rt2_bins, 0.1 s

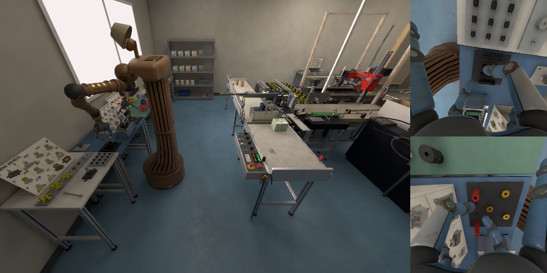R 476 -347 120, 0 0 -100, -70 72 0, 31, tips 0 -25 179, 146 0 157, 0 26 178, -144 0 160. L 385 386 196, 0 0 -100, 61 79 0, 37, tips 0 28 178, 146 0 158, 0 -28 179, -146 0 157. Base. Camera -602 1650 1101, -1 -82 -58, -100 1 0

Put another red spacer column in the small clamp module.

0 130 122 125 128 128 128 214 128 128 128 128 128 128 128 128 128 128 128 128 128 128 128 128 128 128 207 128 128 128 128 128 128 128 128 128 128 128 128 128 128 128
